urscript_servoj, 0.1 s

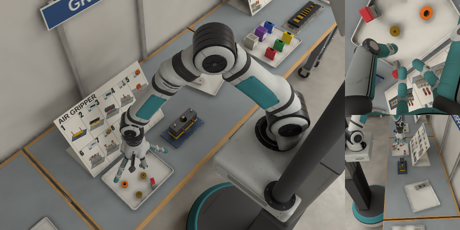R joints -40 38 113 -1 29 55, 430 311 103, 1 0 -100, 97 -24 1, 39, tips 0 -27 147, 112 -37 129, 16 22 146, -16 22 146, -109 -35 133. Torso joints 830. Base. Camera -55 656 1217, 38 -44 -81, -74 -67 1
servoj([-0.7011, 0.6639, 1.9648, -0.0140, 0.5088, 0.9557])
rq_move(193)
set_thumb([0.000, -0.027, 0.147])
set_index([0.112, -0.037, 0.129])
set_middle([0.016, 0.022, 0.146])
set_ring([-0.016, 0.022, 0.146])
set_little([-0.109, -0.035, 0.133])
set_torso([0.830])
set_base([0.000, 0.000, 0.0000])

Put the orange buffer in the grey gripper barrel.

servoj([-0.7860, 0.7543, 1.8183, 0.0027, 0.5663, 1.0609])
rq_move(192)
set_index([0.113, -0.037, 0.130])
set_ring([-0.017, 0.023, 0.146])
set_little([-0.113, -0.036, 0.129])
set_base([0.000, 0.000, 0.0002])
